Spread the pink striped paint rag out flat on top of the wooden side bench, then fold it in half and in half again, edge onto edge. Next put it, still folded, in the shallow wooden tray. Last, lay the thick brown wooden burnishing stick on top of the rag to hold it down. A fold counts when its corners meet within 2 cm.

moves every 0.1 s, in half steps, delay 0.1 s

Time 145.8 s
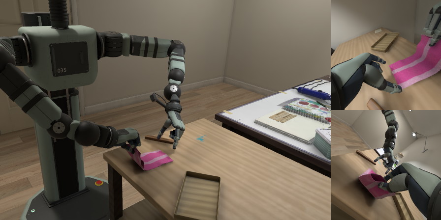C523 R481618441533590528569456558000t512531605i514542605m505538553r492536547e394545418 L507623465460585466436500577052t513504604i512417605m506464562r492466556e515559567

R527490523478502526500 L544466539t499489500i500510500
R527492523478502526500 L546466543t500489500i500510500
R525494520477502525500 L536472534t500495500i500505500
R526498517477502525500 L526480524t500496500i500505500
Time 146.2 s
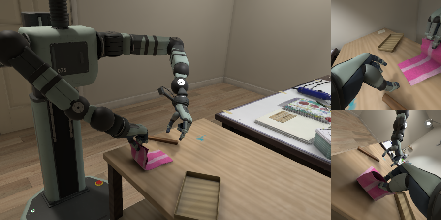C523 R486617444517597515575477561000t512531605i514542605m505538553r492536547e403536425 L516618472460585466436500577036t512494604i512427605m506464562r492466556e513556575

R534504522477502525500 L516488516t500498500
R541510527479504524500 L515492514t501492500i501509500m500500498r500500498
R544518532483504522500 L512494514t500499500i500501500m499500500r500501500
R541526531486504520500 L512494514t500496500i500504500r500501500
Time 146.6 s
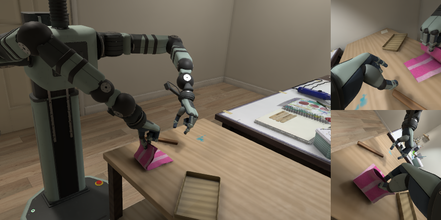C523 R493618448499600499579501562000t512531605i514542605m505538553r492536547e415532438 L521615476460585466436500577028t512489604i513433605m506464562r492466555e512555579

R537532527487504517500 L509494511t500502500i500497500m500500501r500500501
R531536521489502513500 L507496508
R525538520492502509500 L502496503
R518534515494502506500
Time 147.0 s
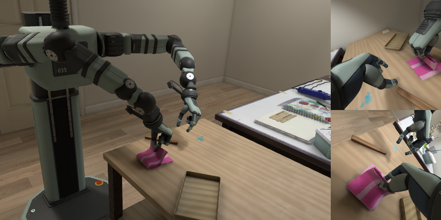C523 R501625454486599490579517559000t512531605i514542605m505538553r492536547e426541450 L523614479460585466436500577027t512488604i513434605m505464562r492467556e511554580

R508520509
hold
hold
hold
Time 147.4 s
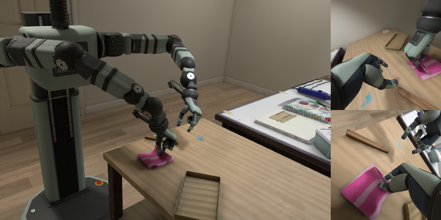C523 R504630456483598488579521558000t512531605i514542605m505538553r492536547e429547454 L524614479460585466436500577028t512489604i513433605m505464562r492466556e511554581

Lt500498500i500502500
Rt502516494i502488495m500500502r500499501 Lt500496500i500504500
Rt501501498i500504499m500499506r500498505 Lt501490499i501509499m500500498r500500498
Rt501490499i499515500m500499507r500499506 Lt500498500i500502500m500499500r500500499
Rt501488500i499517500m500500505r500500506 Lt500502500i500498500m500500501r500500501
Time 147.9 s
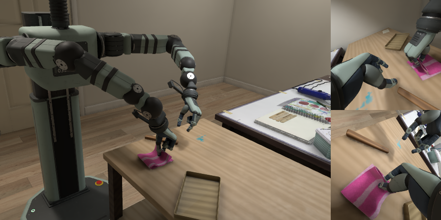C523 R504630456483598488579521558000t512531605i514543605m505537555r492535549e429547454 L524614479460585466436500577022t513485604i513437605m505464562r492466555e511554581

Rt500488500i499515500m500500504r500499504 Lm500500501r500500501
Rt500495500i499506500m500500502
Ri500501500
Ri500499500m500500501
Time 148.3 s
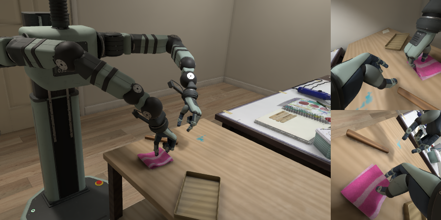C523 R504630456483598488579521558016t513520604i513560605m505537561r492534555e429547454 L524614479460585466436500577024t513486604i513435605m505463562r492466556e511554581

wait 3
R498498501 L498498501502496499500
R506488506e504516502 L497496502504486500500
R510478510e505530509 L496494500509476499500e501502495
R508464509501500497500e503518505 L496494500511470498500
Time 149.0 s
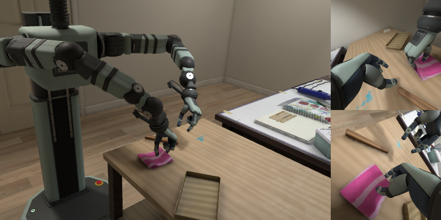C523 R505629456484598487579521558016t513520604i513559605m505537562r492533555e429548454 L524614479461586466433499574025t513486604i513435605m505463562r492466556e511554581

R501454506504500495500 L496496500511468498500
R491446496507502492500 L493492495511466498500
R477448488509502488500 L487494494512466497500
R459456473510504485500 L481494488512466497500
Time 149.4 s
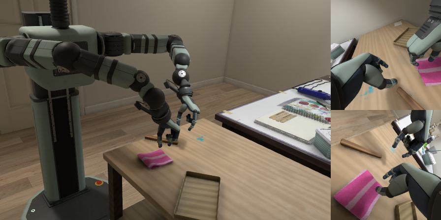C523 R506621458487599490580516558016t513520604i513559605m505537562r492533555e427546451 L524613479470588464417494556025t513486604i513435605m505463562r492466556e512553578

R440466461512504484500 L477494484512466497500
R430472455512506484500 L475494480512464497500
R427472454511506482500 L473494481513464499500
R428474456512506484500 L475494480513466499500
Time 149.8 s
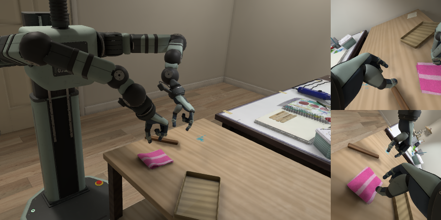C523 R496613450498600498583503556016t513520604i513559605m505537562r492533555e412538432 L520613476480592466406492533025t513486604i513435605m505463562r492466556e515550564

R428474456512506484500e405504435 L475496480512466497500
R428476456512506484500 L472498479511464498500e485450386
R427480454512508484500 L471498478512464500500e467426380
R425484454510510485500 L466498473513464499500e451426376
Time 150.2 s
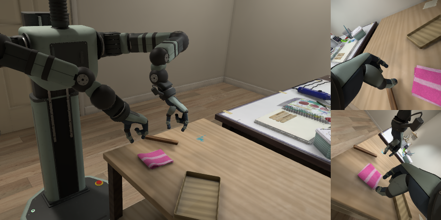C523 R482608441511599506585488552016t513520604i513559605m505537562r492533555e391537418 L515612472489595471401490507025t513486604i513435605m505463562r492466556e515543542

R420486454507514484500 L458502467512464497500e436440370
R419490457505514485500 L452506461512464497500e422454374
R419494457505514485500 L450508457512464497500e413470382
R421496456506514487500 L451510459512464497500e411488394
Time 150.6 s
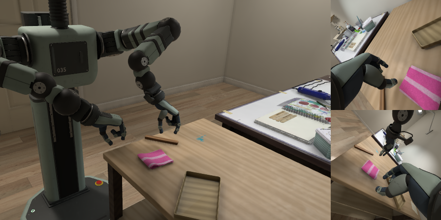C523 R466605431523597510587475543016t513520604i513559605m505537562r492533555e368539411 L508613465497597478402492480025t513486604i513435605m505463562r492466556e502529516

R421496456506516487500 L451510459513466499500e408500405
R422494457506516487500 L454512460513466499500e405510416
R421496460506516487500 L455512462511466498500e401518425
R434494466505512488500 L460508468509472499500e412522440
